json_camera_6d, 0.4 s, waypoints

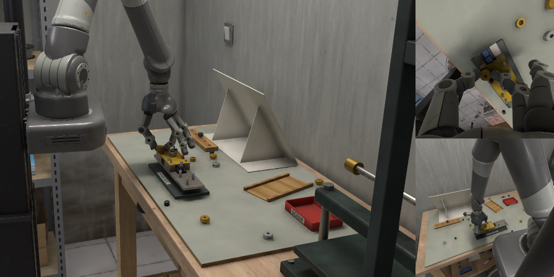R -158 17 1830, -2 95 32, 97 10 -22, 20, tips 0 -21 176, 30 100 174, 0 23 178, -30 95 176. Base. Camera 707, 3 -95 -32
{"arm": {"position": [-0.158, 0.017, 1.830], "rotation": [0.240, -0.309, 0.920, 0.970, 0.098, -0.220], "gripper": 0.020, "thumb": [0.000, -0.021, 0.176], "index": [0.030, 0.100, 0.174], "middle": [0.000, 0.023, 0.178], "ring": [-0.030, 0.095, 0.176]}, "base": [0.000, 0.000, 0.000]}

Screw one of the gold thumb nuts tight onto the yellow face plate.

{"arm": {"position": [-0.158, 0.017, 1.830], "rotation": [0.239, -0.309, 0.920, 0.971, 0.098, -0.219], "gripper": 0.031, "thumb": [0.000, -0.027, 0.176], "index": [0.030, 0.107, 0.171], "middle": [0.000, 0.028, 0.178], "ring": [-0.030, 0.101, 0.172]}, "base": [0.000, 0.000, 0.000]}
